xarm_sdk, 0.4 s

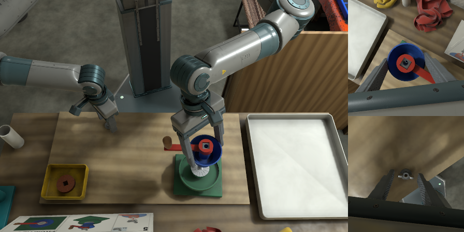R 421 -302 38, 0 0 -100, -92 -38 0, 61. L 707 -64 232, 34 11 -94, 29 -96 0, 90. Base. Camera 953 -262 958, -45 19 -87, 34 94 2
right.set_servo_cartesian([420.6, -302.0, 37.6, 179.8, 0.1, -67.5])
right.set_gripper_position(402)
left.set_servo_cartesian([706.8, -64.3, 231.6, -179.8, -20.7, 16.9])
left.set_gripper_position(595)
base.move(0.0, 0.0, 0.0)

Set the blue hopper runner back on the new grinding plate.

right.set_servo_cartesian([420.6, -302.4, 32.6, 179.9, 0.0, -67.5])
left.set_servo_cartesian([706.7, -63.7, 181.3, -179.9, -20.7, 16.9])
left.set_gripper_position(529)
base.move(0.0, 0.1, 0.0)
